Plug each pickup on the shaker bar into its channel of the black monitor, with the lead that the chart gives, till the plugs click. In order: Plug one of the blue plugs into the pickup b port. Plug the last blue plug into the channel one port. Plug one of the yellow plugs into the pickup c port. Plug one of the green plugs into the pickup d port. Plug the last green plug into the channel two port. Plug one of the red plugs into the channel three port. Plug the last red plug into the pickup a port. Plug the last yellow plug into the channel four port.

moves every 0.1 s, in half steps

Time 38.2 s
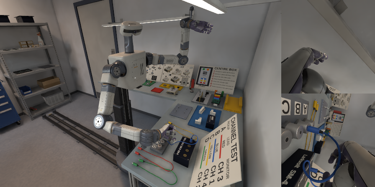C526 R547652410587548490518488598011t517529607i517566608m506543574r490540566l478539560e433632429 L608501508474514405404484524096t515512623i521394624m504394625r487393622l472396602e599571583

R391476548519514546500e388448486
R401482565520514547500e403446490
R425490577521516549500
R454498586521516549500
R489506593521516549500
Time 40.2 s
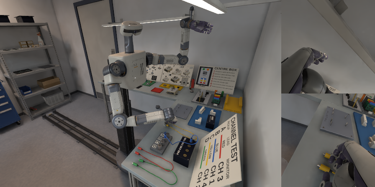C526 R547675469477595521570501572011t517529607i517566608m506543574r490540566l478539560e462636434 L608501508474514405404484524096t515512623i521394624m504394625r487393622l472396602e599571583

hold
R500504500
R500510500
R500518500
R500526500502498499500
R498530497502496499500
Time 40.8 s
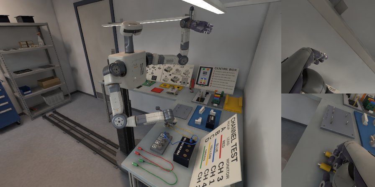C526 R547678469478595521570500572011t517529607i517566608m506543574r490540566l478539560e462637435 L608501508474514405404484524096t515512623i521394624m504394625r487393622l472396602e599571583

R494528492502494499500
R492522489499492498500
R490514490499492498500
R494508492
R498504497
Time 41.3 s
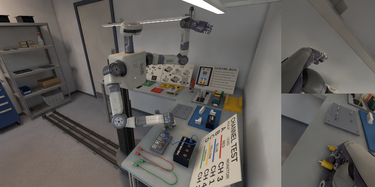C526 R545683467477595520566499575010t518529606i517566608m506543574r490540566l478539560e462637435 L608501508474514405404484524096t515512623i521394624m504394625r487393622l472396602e599571583

hold
Rt499498501
Ri500499500
Rt500503501i501495500
R501504502
R502506503501502502500i501495500
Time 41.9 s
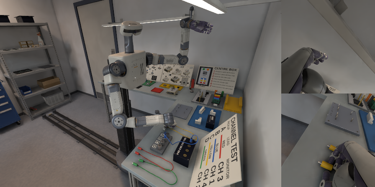C526 R545683467477595520566500576007t518531606i518563608m506543574r490540566l478539560e462637435 L608501508474514405404484524096t515512623i521394624m504394625r487393622l472396602e599571583

Rt499503500i500495500
R500504503t499502500i500495500
Rt499502500i500495500
Rt500500499i500498499
Rt500504498i501496497m500500497r500501498l501501498
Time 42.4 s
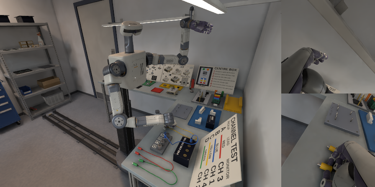C526 R545683467477595521566500575003t518533606i518558608m506543574r490540566l478539560e462637435 L608501509474514405404484524096t515512623i521394624m504394625r487393622l472396602e599571583

Rt501507496i502493495r500500497
R500502500t501508497m500500497r500500497l501500497
Rt501508497i501491496m500500497r500500497l501500497
Rm500500497r500500497
R500494500499500498500t501511495i502488495m500500497r500500497l500500498
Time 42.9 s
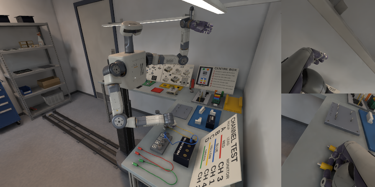C526 R545683467477595521566500575001t518534605i519557607m506543569r490540561l479540556e462637435 L608501508474514405404484524096t515512623i521394624m504394625r487393622l472396602e599571583

R498484501498498497500t501512494i502488494m500500497r500500497l500500498
R499462498497496492500t501512495m500500497l500500498
R498436494495494484500t501508497i499493496m500500497r500501497l500501498
R496410488493490473500t501506497i500494497m500500497l500501498
R491396482489486461500m500501498
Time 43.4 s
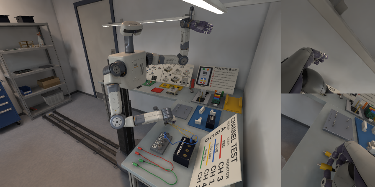C526 R545671466487598516563496578001t518534606i518557608m506543564r490541557l479540552e459635431 L608501508474514405404484524096t515512623i521394624m504394625r487393622l472396602e599571583

R488394474486484453500t501508496i501492496r500501499l500501499
R487400465484484452500t501509495i502491495m500501499
R482414456486482451500t501511495i502490495r499501499l500501499
R478432444485482449500t501512494i502489494r499501499
R473452430485482449500t502513493i503487493
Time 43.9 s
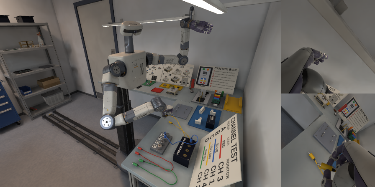C526 R543648456526596504546484587002t518534606i518557608m506545563r490542556l478542551e445629423 L608501508474514405404484524096t515512623i521394624m504394625r487393622l472396602e599571583

R467464418485482449500t502514493r500501500
R464478410485482449500e404472494
R462488404483484450500e408476506
R463500403482484449500
R467510405482482449500
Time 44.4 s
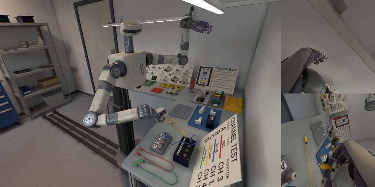C526 R535642435564577498525482595001t518534606i518557608m506545563r490543556l478542551e423623422 L608501508474514405404484524096t515512623i521394624m504394625r487393622l472396602e599571583

R473526416482482449500
R482542429485482449500
R492560446484484452500
R504576465484486455500
R508574484487488465500e534544542
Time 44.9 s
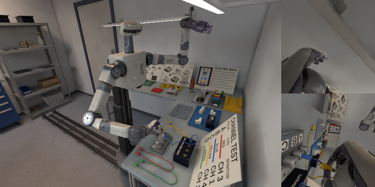C526 R532652419590543501505489599001t518534606i518557608m506545563r490543556l478542551e420629432 L608501508474514405404484524096t515512623i521394624m504394625r487393622l472396602e599571583

R508554494491492477500t502512493i503489493
R505530496495494486500t502514492i503487492
R502514499496498495500t502512493i500489493
Rt502508496i496493496r500501499
Rt502506497i499494497
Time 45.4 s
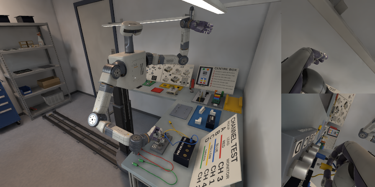C526 R533659418594533503499493600001t518534606i520557607m506545563r490543556l478542551e424633436 L608501508474514405404484524096t515512623i521394624m504394625r487393622l472396602e599571583

Ri500494498
hold
Ri501494497
hold
R500502500
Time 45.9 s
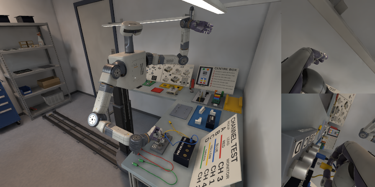C526 R533659418594533503499493600002t519534606i518557608m506545563r490544555l478542551e424633436 L608501508474514405404484524096t515512623i521394624m504394625r487393622l472396602e599571583

R498508501496500498500
R498514501494500499500
R498514501
R500512500
R498512501
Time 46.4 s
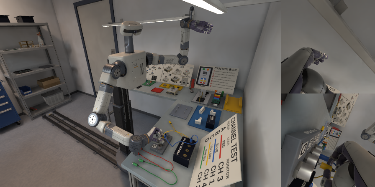C526 R533662418594533502499496600002t519534606i518557608m506545563r490544555l478542551e424634436 L608501508474514405404484524096t515512623i521394624m504394625r487393622l472396602e599571583

R498510501
Ri502493496
Rt501508496i502491495
Rt502509496i502490495
Rt502511495i502489494
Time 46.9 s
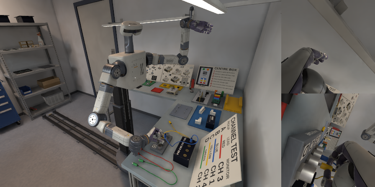C526 R533663418594533502499496600002t518534606i519557608m506545563r490544555l478542551e424634437 L608501509474514405404484524096t515512623i521394624m504394625r487393622l472396602e599571583

Rt502513493i502487492
R499510498t503519489i503481487r500500501
R498516497t503520488i502480486
R498520497
R500522497t504520488
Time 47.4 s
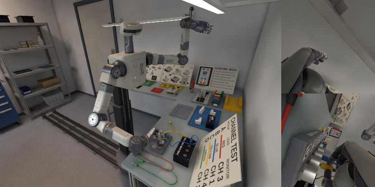C526 R533664418595532502499496600001t517535605i518557608m506545563r490543556l478542551e424634437 L608501509474514405404484524096t515512623i521394624m504394625r487393622l472396602e599571583

R500524497r500500499
R500526497
R499520496
R500522497
R500522497
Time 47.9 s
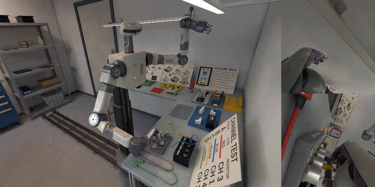C526 R533665418595532502499496600000t516536605i518557608m506545563r490543556l478542551e425634437 L607501509474514405404484524096t515512623i521394624m504394625r487393622l472396602e599571583

hold
hold
R500504497
R502492499
R502490499
R502492499499500498500
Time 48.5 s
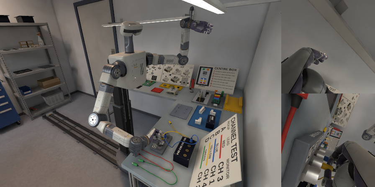C526 R533665418594533502499496600001t517535606i519557608m506545563r490543556l478542551e424634437 L608501508474514405404484524096t515512623i521394624m504394625r487393622l472396602e599571583

Rt502518489i504482488
Rt502520488i504480487
R500496500
Rt501511494i502489494
R499498498t501500500i500499500
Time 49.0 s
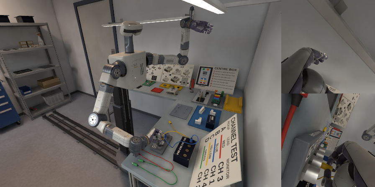C526 R533665418595533502499496600001t517535606i519557608m506545563r490543556l478542551e424634437 L608501508474514405404484524096t515512623i521394624m504394625r487393622l472396602e599571583

Rt500498500i499502500
Rt500496501i500504499
R496500501t499493500i499507499m500499503r500499502l500499501
R493502500t499493500i499507499m500500506r500496504l501498505
R484500499t500498500i499504500m500500506r500499505l500499504
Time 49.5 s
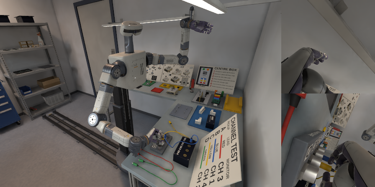C526 R533664418595532502499496600010t517529606i518563608m506544564r490543557l478541551e423634437 L608501508474514405404484524096t515512623i521394624m504394625r487393622l472396602e599571583

R470496500501500502500i500501500m500500506r500499503l501498504
R454482499502502513500m500499505r500501504l500499504
R444462499505506531500m500499504l501499504e440460482
R443452490509510546500m500500502r500501503
R446460480511512552500m500500502r500500502
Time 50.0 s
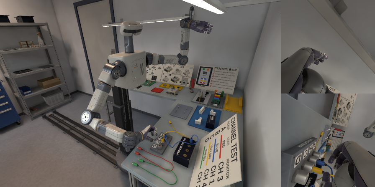C526 R522659417587549500504493600011t518528607i518566608m506543573r490542564l479539559e413626434 L608501508474514405404484524096t515512623i521394624m504394625r487393622l472396602e599571583

R448472464513514555500l500500501
R448484454513514555500
R448494444513514558500r500499501
R448502439512512556500
R447506435513514558500
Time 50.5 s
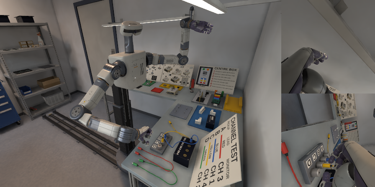C526 R507656406556583499520488597011t518528607i518566608m506543574r490541565l479539560e408610419 L608501508474514405404484524096t515512623i521394624m504394625r487393622l472396602e599571583

R447510435513514558500
R450514435512514556500
R453520436512512556500
R456530440512512556500
R461540447510512557500
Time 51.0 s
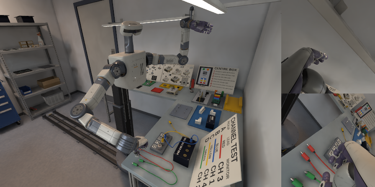C526 R493661390511599505536491593011t518528607i518566608m506543574r490540566l479539560e417603409 L608501508474514405404484524096t515512623i521394624m504394625r487393622l472396602e599571583

R470552460510512554500
R479560471510512550500
R487558482507510540500
R492542489505506526500
R496524495501502514500
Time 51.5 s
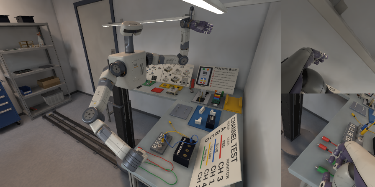C526 R486673384475596514547499588011t518528607i518566608m506543574r490540566l479539560e433608406 L608501508474514405404484524096t515512623i521394624m504394625r487393622l472396602e599571583

R499510498500500507500
hold
hold
hold
R500508500
R500516500
